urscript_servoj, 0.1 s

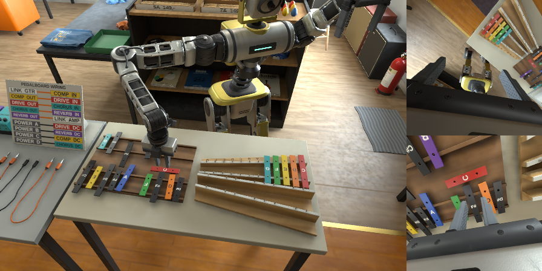R joints 76 97 -90 110 -93 76 -134, 313 -477 102, 1 0 -100, 55 83 0, 27. L joints 147 21 -106 67 -42 115 -130, 385 122 537, 0 0 -100, 0 -100 0, 110. Torso joints 442. Base. Camera 944 -542 852, -67 24 -70, 34 94 0
servoj([1.3226, 1.6912, -1.5661, 1.9121, -1.6265, 1.3282, -2.3307]) # right
rq_move(191) # right
servoj([2.5572, 0.3610, -1.8420, 1.1778, -0.7389, 2.0082, -2.2608]) # left
rq_move(0) # left
set_torso([0.442])
set_base([0.000, 0.000, 0.0000])

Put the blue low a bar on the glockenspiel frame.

servoj([1.3637, 1.7560, -1.6098, 1.7902, -1.5881, 1.3208, -2.5093]) # right
servoj([2.5580, 0.3565, -1.8418, 1.1684, -0.7393, 2.0135, -2.2641]) # left
set_torso([0.440])
set_base([0.000, 0.000, 0.0003])
